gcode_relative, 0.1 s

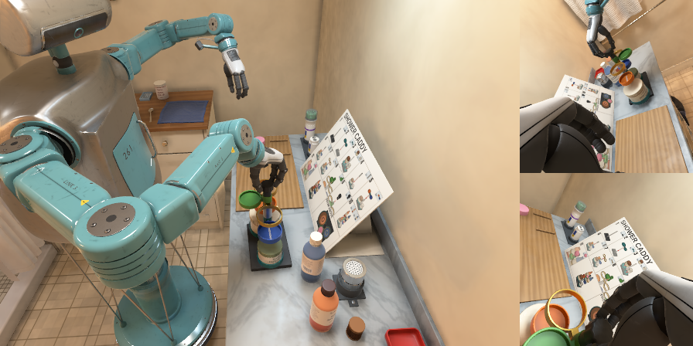R 482 -120 263, -1 0 -100, 80 61 -1, 29, tips 15 22 124, 21 67 126, 4 66 126. L 402 299 321, 0 0 -100, -50 87 1, 37, tips 15 -21 125, 21 -73 126, 4 -73 126. Base. Camera 448 -692 787, 2 76 -65, 100 -5 -3

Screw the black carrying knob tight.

T1 G91 G1 X0.0 Y0.0 Z0.0 A0.0 B0.0 C0.0 S11.3
T1 M100 (thumb) 1.1 13.1 -5.0
T1 M100 (index) 0.0 -8.3 -2.9
T1 M100 (middle) -0.1 -4.4 -0.9
T2 G91 G1 X0.0 Y0.0 Z0.0 A0.0 B0.0 C0.0 S37.3
